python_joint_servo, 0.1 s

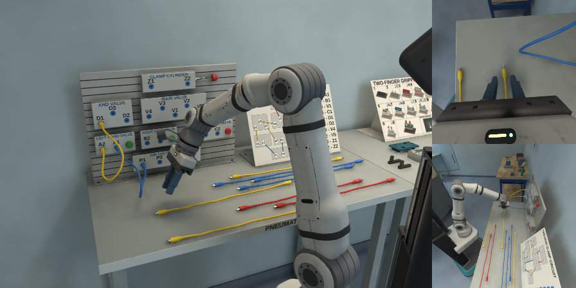R joints 36 13 108 32 55 -92, 515 -209 88, 37 28 -89, 61 -79 0, 28. Torso joints 341. Base. Camera 149 679 606, 22 -90 -37, -97 -24 0
arm.servo_j([0.628, 0.220, 1.887, 0.566, 0.968, -1.601])
arm.gripper.move(0.028)
torso.move(0.341)
base.move(0.000, 0.000, 0.000)

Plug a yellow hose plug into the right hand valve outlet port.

arm.servo_j([0.661, 0.248, 1.939, 0.717, 0.936, -1.758])
